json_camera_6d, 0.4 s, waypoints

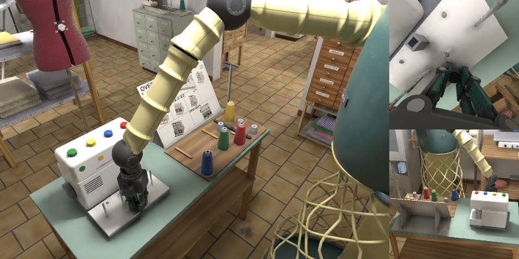R -192 251 891, 0 79 61, 98 12 -16, 22. Camera 794, 0 -79 -61
{"arm": {"position": [-0.192, 0.251, 0.891], "rotation": [0.202, -0.598, 0.775, 0.979, 0.120, -0.163], "gripper": 0.022}}

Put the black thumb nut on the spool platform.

{"arm": {"position": [-0.192, 0.251, 0.890], "rotation": [-0.033, -0.603, 0.797, 0.999, -0.024, 0.023], "gripper": 0.033}}
